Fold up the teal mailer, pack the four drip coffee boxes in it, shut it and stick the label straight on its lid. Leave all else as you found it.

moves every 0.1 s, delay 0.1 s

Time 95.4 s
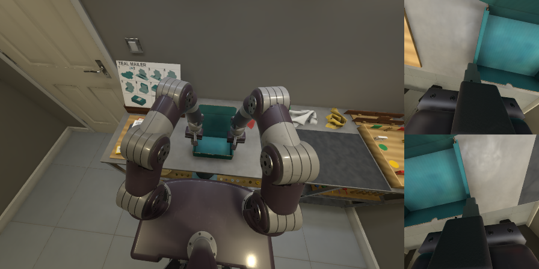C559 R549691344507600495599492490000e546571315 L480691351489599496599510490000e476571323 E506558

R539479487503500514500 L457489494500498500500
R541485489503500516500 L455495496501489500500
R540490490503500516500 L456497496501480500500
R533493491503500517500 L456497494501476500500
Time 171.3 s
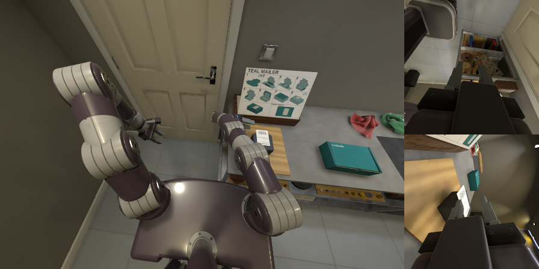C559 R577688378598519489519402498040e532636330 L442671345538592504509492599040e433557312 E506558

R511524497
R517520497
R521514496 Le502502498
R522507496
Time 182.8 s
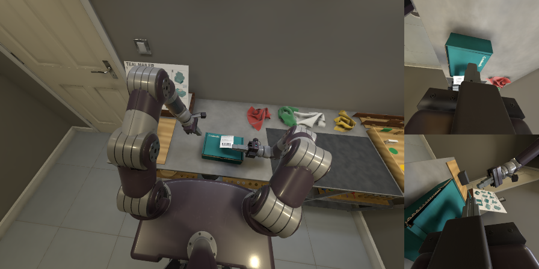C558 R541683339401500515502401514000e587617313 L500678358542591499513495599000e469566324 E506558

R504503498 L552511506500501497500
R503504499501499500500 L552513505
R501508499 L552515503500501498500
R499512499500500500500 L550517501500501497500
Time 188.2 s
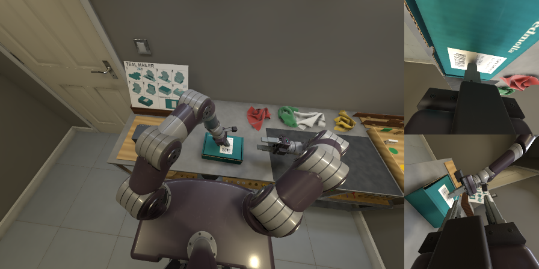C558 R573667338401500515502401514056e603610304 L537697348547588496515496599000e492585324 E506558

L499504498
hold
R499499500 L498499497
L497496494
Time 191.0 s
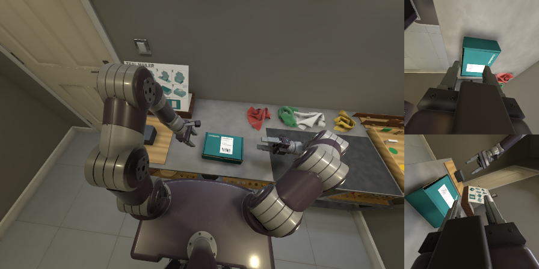C558 R573667338401500515502401514056e603610304 L487668342539592507515486598056e460553307 E506558

hold
hold
hold
hold
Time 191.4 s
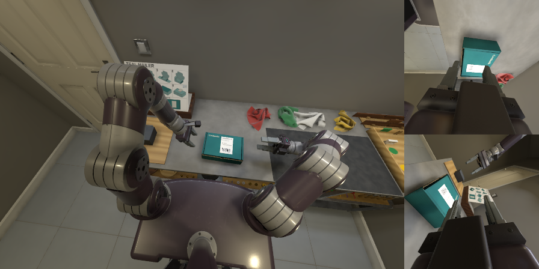C558 R573667338401500515502401514056e603610304 L487668342539592507515486598056e460553307 E506558

hold
hold
hold
hold
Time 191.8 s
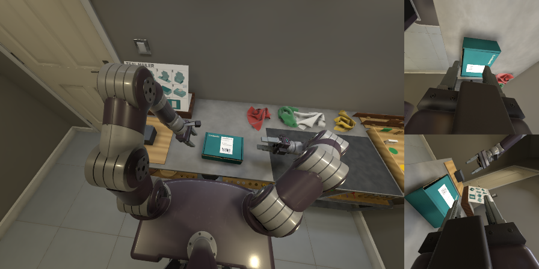C558 R573667338401500515502401514056e603610304 L487668342539592507515486598056e460553307 E506558

done
